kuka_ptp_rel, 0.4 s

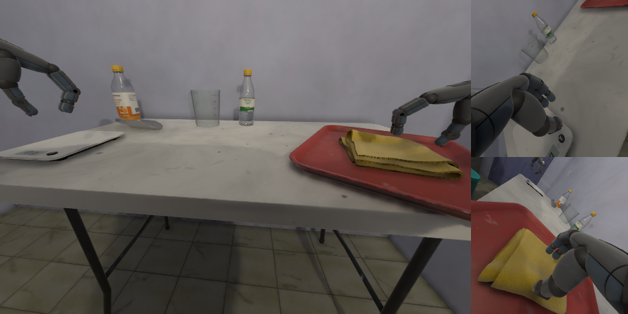R joints 88 57 -69 73 119 -65 -61, 642 -342 66, 8 17 -98, 42 89 18, 56, tips 17 4 105, 26 76 106, 7 76 106. L joints 90 81 -66 108 87 -62 5, 558 401 122, 0 1 -100, -92 39 0, 30, tips 17 -17 105, 26 -63 106, 7 -63 106. Torso joints 158. Head 6 24. Camera 282 10 157, 91 9 -41, 10 -99 0

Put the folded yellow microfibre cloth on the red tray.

R: PTP_REL {A1 6.71, A2 6.32, A3 -3.87, A4 10.79, A5 -5.02, A6 4.35, A7 17.99}
R: GRIP(55.8)
L: PTP_REL {A1 0.11, A2 0.01, A3 0.08, A4 0.01, A5 0.06, A6 -0.13, A7 0.00}
L: GRIP(30.4)
SET_torso({t1 -0.8})
